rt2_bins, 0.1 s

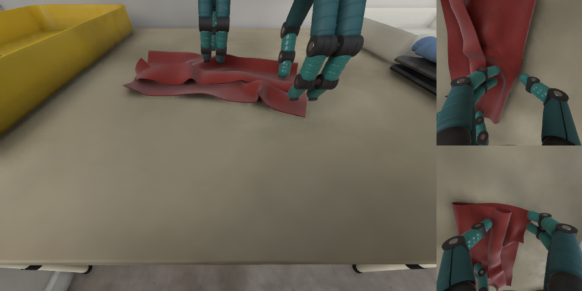R 387 -105 28, -12 1 -99, -99 -2 12, 60, tips 0 -39 145, 12 38 147, -12 38 147. L 488 9 35, 0 4 -100, 100 3 0, 36, tips 0 26 146, 12 -24 147, -12 -29 148. Base. Head 0 49. Camera 174 0 125, 66 0 -75, 0 -100 0

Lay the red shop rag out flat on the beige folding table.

0 129 128 128 128 123 119 147 128 132 128 128 124 128 128 124 128 124 137 133 126 128 128 174 128 128 128 128 128 128 128 129 128 128 128 128 128 128
